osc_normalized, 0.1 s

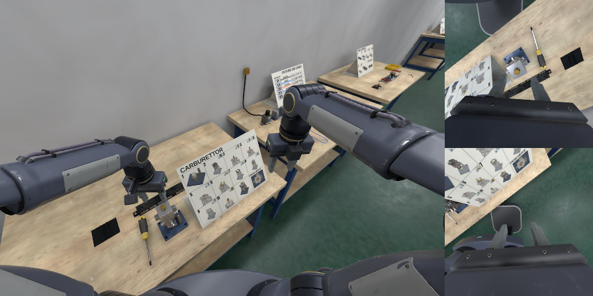R 384 -205 367, 0 0 -100, 6 -100 0, 50. L 368 204 252, 0 0 -100, 7 100 0, 53. Base. Camera 55 -5 772, 72 -4 -69, -6 -100 0

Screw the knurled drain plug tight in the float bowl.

[0.000, 0.000, 0.000, 0.000, 0.000, 0.000, 0.09, -0.075, 0.038, 0.073, 0.001, 0.001, 0.091, -0.46, 0.000, 0.000, 0.000]
